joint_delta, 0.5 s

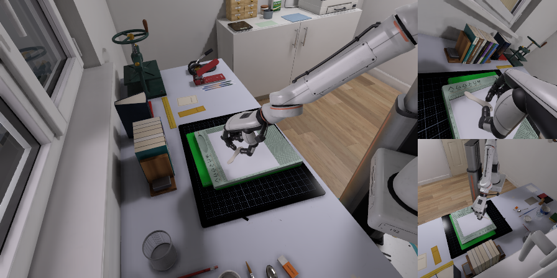R joints 84 12 125 -64 13 69, 106 -560 102, -1 -3 -100, -15 -99 3, 5, tips 25 46 155, 26 82 158, 9 64 89, -14 61 80, -31 60 72. Torso joints 444. Camera 659 -327 731, -61 -40 -68, -48 87 -8

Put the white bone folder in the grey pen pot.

R501494489757498394495t501511495i502490495m500500501r500500500l500500500
